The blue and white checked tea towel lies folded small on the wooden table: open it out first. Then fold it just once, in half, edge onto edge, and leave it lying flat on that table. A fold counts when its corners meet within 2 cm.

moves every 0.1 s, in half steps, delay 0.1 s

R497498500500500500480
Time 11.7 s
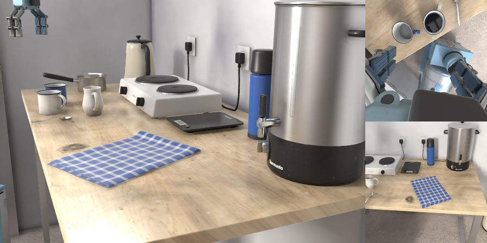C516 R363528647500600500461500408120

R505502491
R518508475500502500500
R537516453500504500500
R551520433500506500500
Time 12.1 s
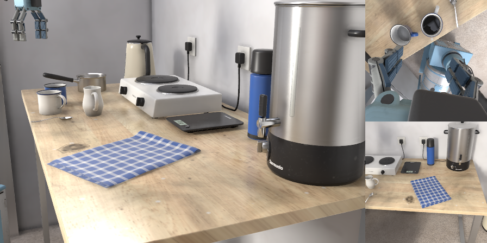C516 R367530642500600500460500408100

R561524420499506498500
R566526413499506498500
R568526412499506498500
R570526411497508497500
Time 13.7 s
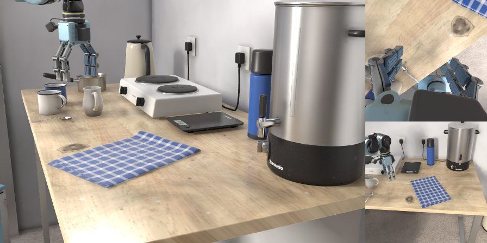C516 R423552569499600501444500417100

R570526411499506498500
R571526410499506498500
R571526410499508498500
R570528411497508500500
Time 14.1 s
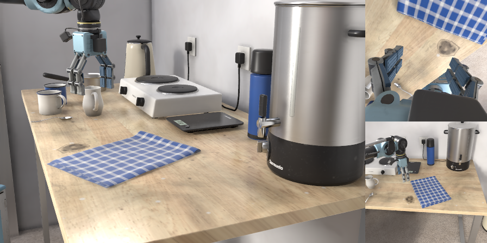C516 R439559548500600501439501420100

R570528411497506500500
R570526411497506500500
R568526412499506498500
R565524418499506498500
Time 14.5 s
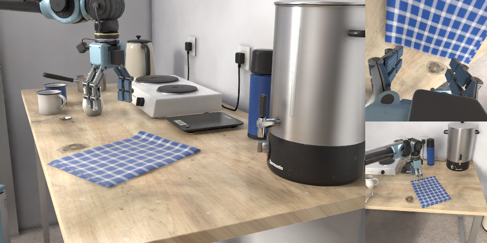C516 R453565529499600501436500423100

R555522431499506498500
R541516449
R523508471
R510500490
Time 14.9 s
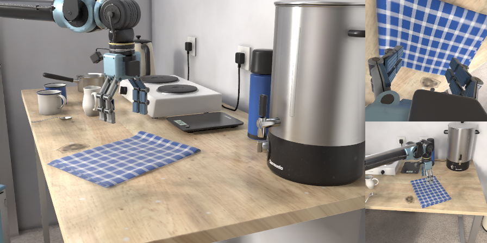C516 R462569518499600501434500425100

hold
hold
hold
hold
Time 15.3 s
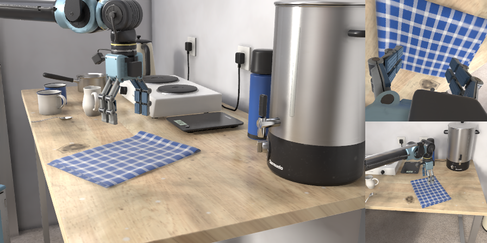C516 R463569518500600500434500425100

hold
R496496501
hold
hold
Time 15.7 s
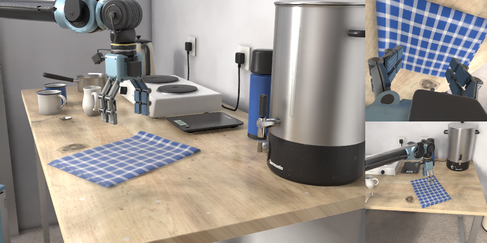C516 R462569518500600500434500425100

R498496501
hold
R498500501
R499516498
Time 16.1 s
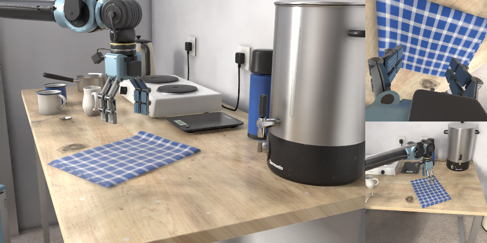C516 R462569518500600500434500425100

R499534496
R498550494499502498500
R497554493
R497556493
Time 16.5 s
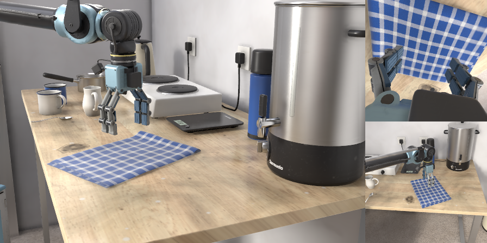C516 R462577517500600500433500426100

R499554493
R499546496
R499534496
R497518497
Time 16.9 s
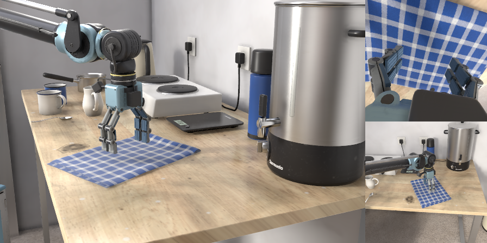C516 R462589515501600500433500426100

hold
R498496501
hold
hold
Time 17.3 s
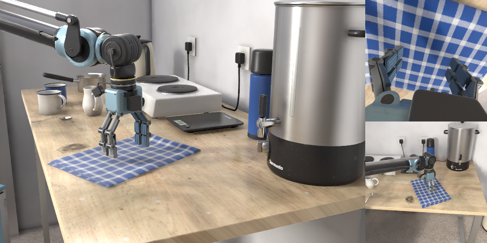C516 R462590515500600500433500426100

hold
R498500501
R498504501
R498508501
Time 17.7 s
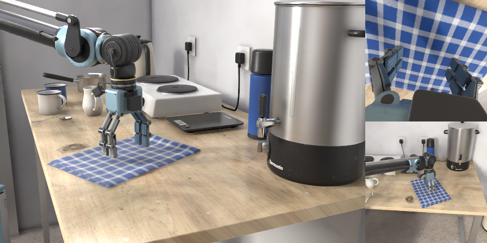C516 R462590515500600500433500426100

R498510501
R498510501
R497508500
R497508500
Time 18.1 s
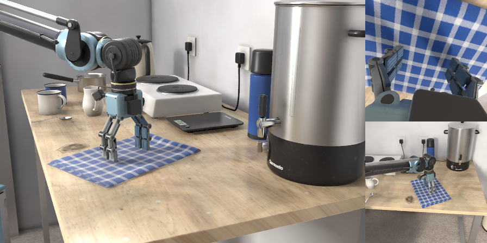C516 R462593515500600500433500426100

R498508501
R498510501
R498498501
R498496501
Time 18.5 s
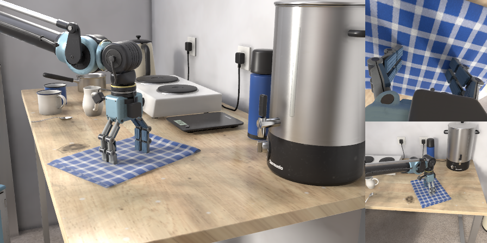C516 R462594515500600499433500426101

hold
hold
hold
hold
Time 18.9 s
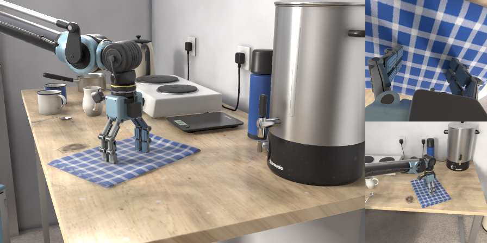C516 R462594515500600500433500426100

R498498501500500500500
R498500501
R500500500500498500500
R499500496500492500500
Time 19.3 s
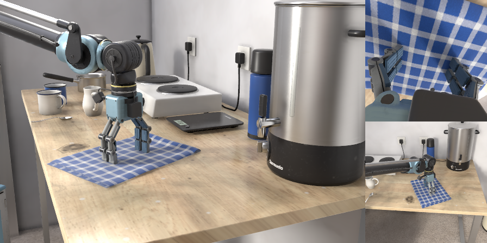C516 R462594515500600499434500425100

R498502491500486500500
R497502484500478500500
R498502478500472500500
R498502476500468500500
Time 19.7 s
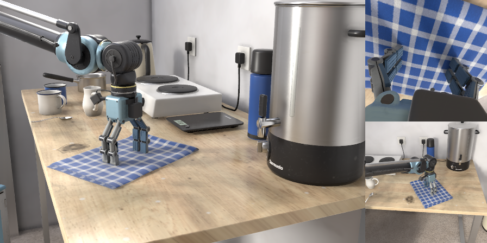C516 R462594513500600499443499418101

R498502476502466499500
R500502474502466499500
R499504473500466500500
R500504474500464500500
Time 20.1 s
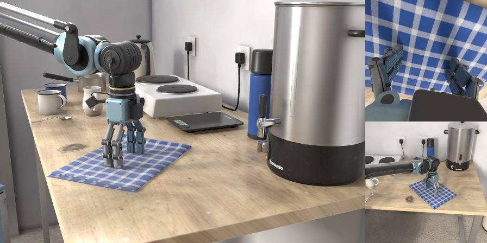C516 R462594507500600500466500406101

R498502476500464500500
R498502476499464498500
R499504473499466498500
R498504466500466500500
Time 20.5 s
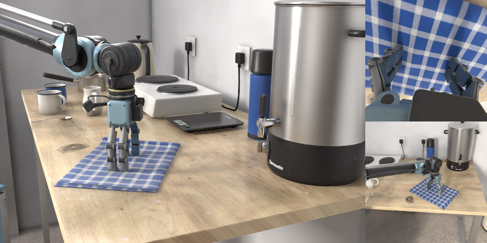C516 R462594503500600500488500401101

R499504457500468500500
R498504443500470500500
R498502430499472498500
R499504422499472498500
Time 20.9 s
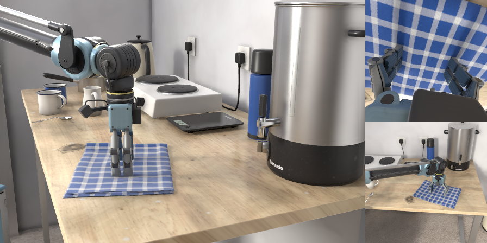C516 R462594493500600501510501400100

R500504423499472498500
R498504424498474501500
R497504433498478501500
R497504446499482498500
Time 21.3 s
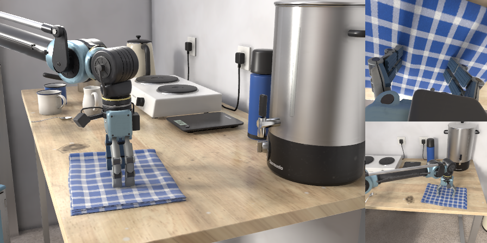C516 R462594477499600501530501405100

R499504460499486498500
R498504476
R497504490497496500500
hold
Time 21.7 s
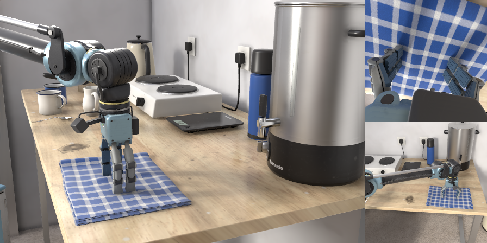C516 R462594472500600501536501407100

hold
hold
R499486496499500498507
R501468492499500498490
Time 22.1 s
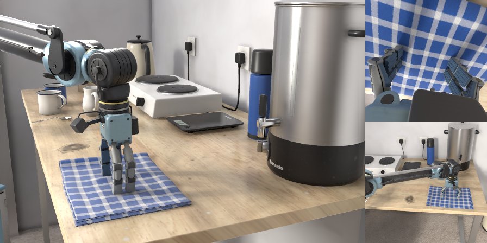C516 R462594471500600501536501407101

R510458471497500497490
R521460450493500495460
R531462429491500492472
R534462421491500489500
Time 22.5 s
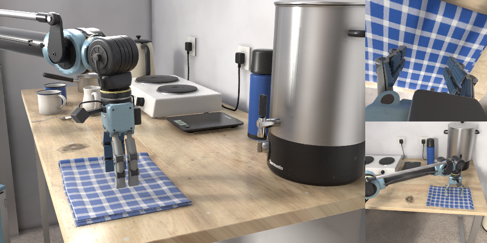C516 R466586462503600497536496407073

R535464418491502489500
R531466427491502489500
R525474442492500491500
R516482456495500494500
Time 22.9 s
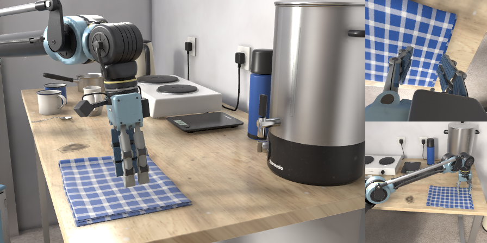C516 R473579447510599492535490407064

R508490478
R502494493
hold
hold
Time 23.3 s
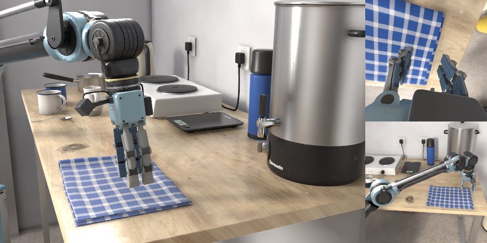C516 R474578444510599492535488407064

R495520497501502504490
R491542495506502511500
R491554492508502514500
R489544493509502511500
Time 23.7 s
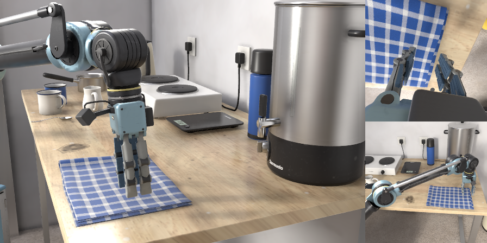C516 R473586443505600495534493406054

R493528495506500508500
hold
hold
R497496503
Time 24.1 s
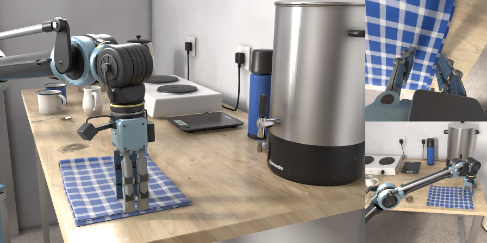C516 R472589442501600497535497406054

hold
hold
R498502501
R498506501
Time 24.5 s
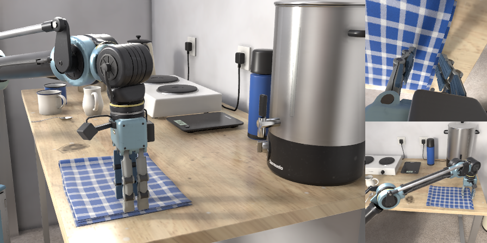C516 R472590442501600497535497406054

R498508501
R497508503
R498508501
R497498503
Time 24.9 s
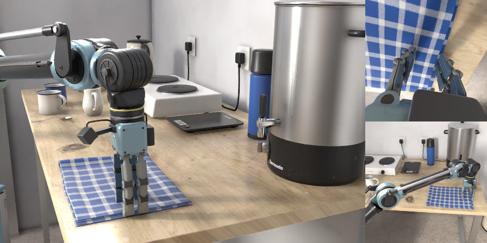C516 R472592443501600497534497406054

R498496501
hold
hold
R497498500
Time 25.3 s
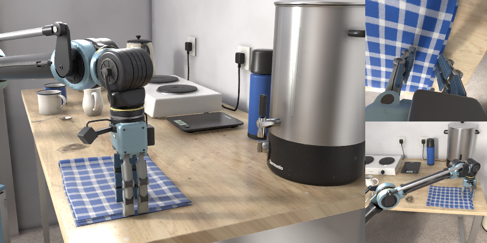C516 R472591443501600497535497406054

hold
R498498501500500500487
hold
R497498503500500500490
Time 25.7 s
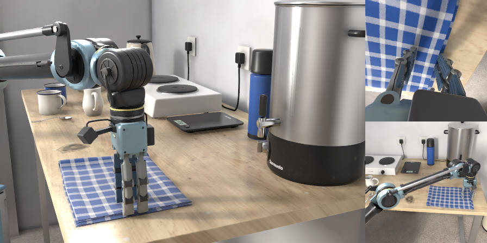C516 R472591443501600498535498406041

R495500504500500500490
R497500505499500498490
R498498504499500498490
R497498505500500500490
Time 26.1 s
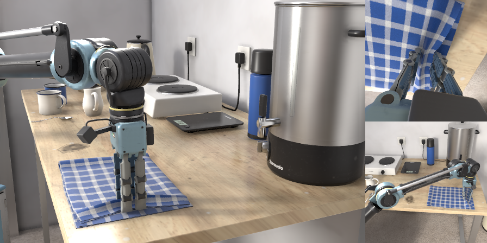C516 R472591444501600498534497406021

R497500505500500500490
R497500505500500500490
R498498504500500500491
R497498503500500500491
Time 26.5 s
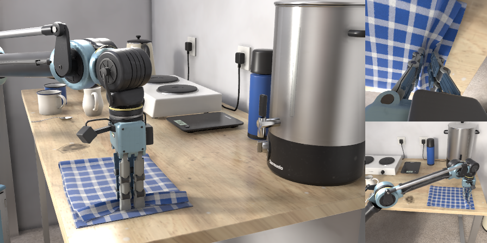C516 R472592444501600498534498406017

R496500501500500500492
R497498500
hold
hold
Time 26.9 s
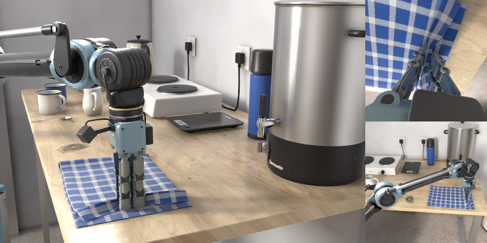C516 R472592444501600498534498406017

hold
hold
R495484507
R493468513
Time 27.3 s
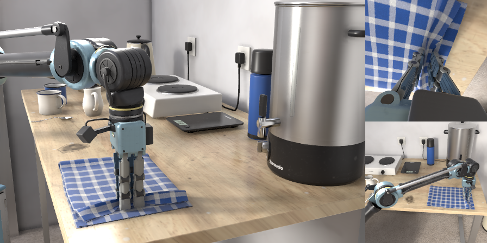C516 R471591445501600498534498406017

R491454520500500500500
R490450523503500500500
R491452520
R493464516
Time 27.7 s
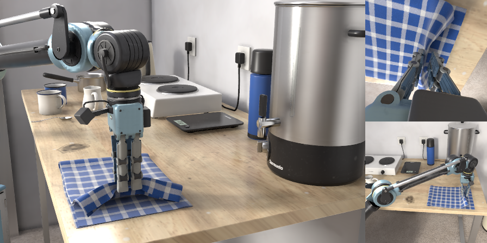C516 R470582449500600499534499406017

R495480509
hold
hold
R497496500
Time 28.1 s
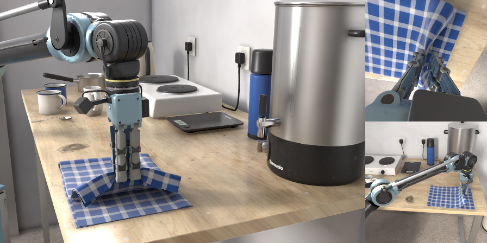C516 R470579450500600499534499406017

hold
hold
hold
hold
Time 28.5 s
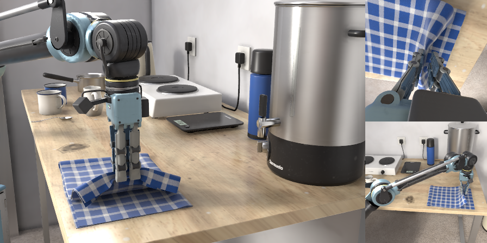C516 R469579450500600499534499406017

hold
R494480515
R487458531501500502500
R480434549
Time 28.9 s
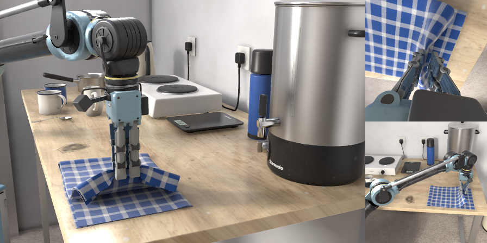C516 R469577452500600499534499406017

R476422560
R472412574
R470414578
R468420585
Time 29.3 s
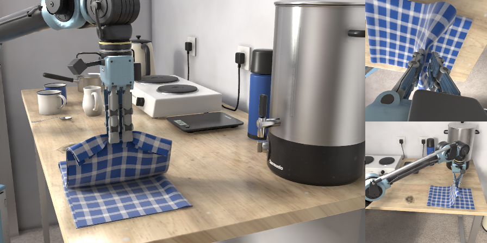C516 R463559467500600499534500406017

R464430590
R462440600
R460450601
R460458607
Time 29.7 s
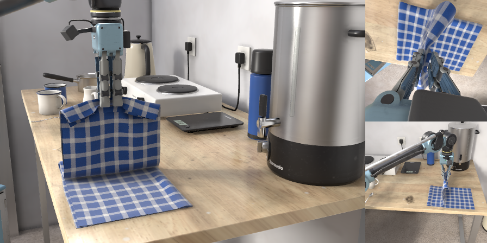C516 R457548484500600499534499406017

R458468608503500500500
R458478611
R457488609
R458496611
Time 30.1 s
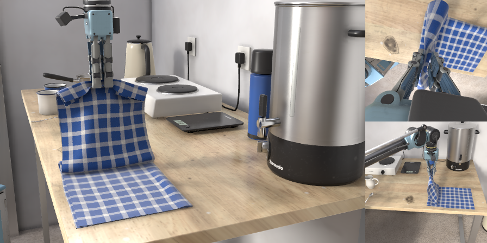C516 R448542509500600500534500406016

R458506611501500502492
R457516609501500502492
R458526608501500502493
R459536605
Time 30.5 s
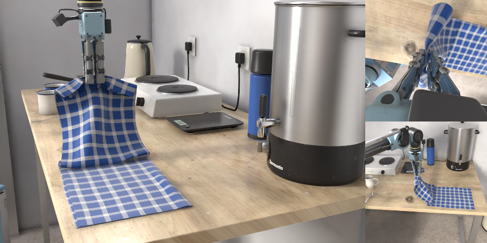C516 R439546532500600499534500406015

R462544602500500500500
R464550596496500498500
R466556589491500495500
R469562579481500492500
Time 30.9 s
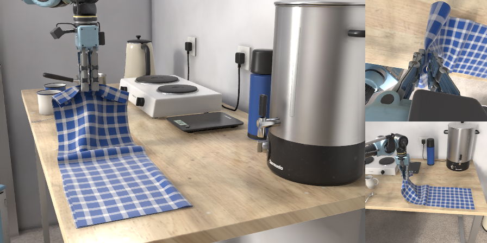C516 R432557552501600495534495406015

R471562572471500490500
R476560566467500488500
R477558557470500488495
R480556549474500490500
